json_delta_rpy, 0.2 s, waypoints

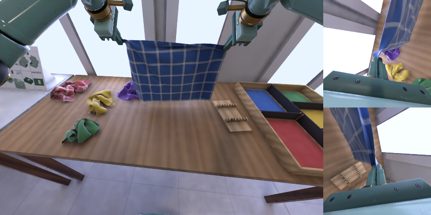R 701 -215 358, 61 0 -79, 79 0 61, 2. L 691 225 369, 64 0 -77, -77 0 -64, 2. Base. Head 5 45. Camera 191 7 494, 70 6 -71, 9 -100 0

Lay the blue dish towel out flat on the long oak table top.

{"right": {"position": {"x": -0.8, "y": -1.3, "z": 0.7}, "rotation": {"roll": -0.2, "pitch": 0.8, "yaw": -0.3}, "grip": 0.00}, "left": {"position": {"x": -0.7, "y": 0.6, "z": 0.8}, "rotation": {"roll": -0.1, "pitch": -0.1, "yaw": 0.1}, "grip": 0.03}, "base": {"forward": -0.3, "left": -0.3, "turn_left": 0.0}, "head": {"pan": 0.1, "tilt": 0.1}}
